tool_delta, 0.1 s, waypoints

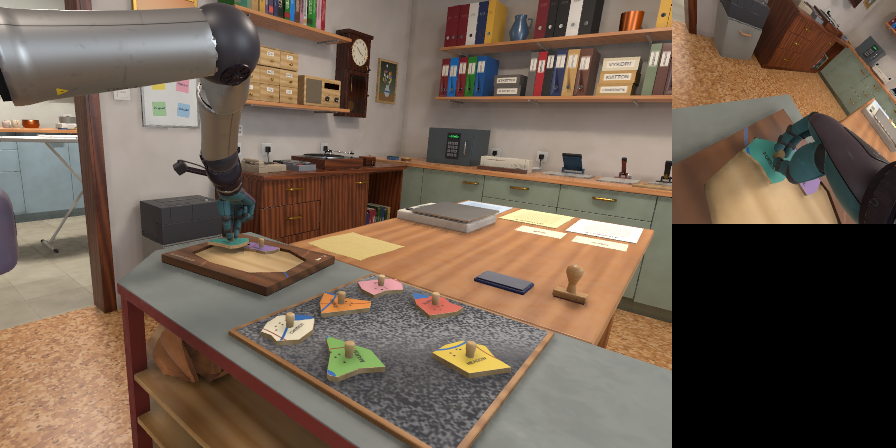R -250 277 994, -1 100 1, 9 -1 100, 6, tips 15 35 124, 24 56 125, 7 55 125, -10 43 56, -22 42 51. Camera 330, 1 24 97, 100 -5 0

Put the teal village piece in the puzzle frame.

R501501506500500500494t501510497i499494498m500496498r500500500l501498501
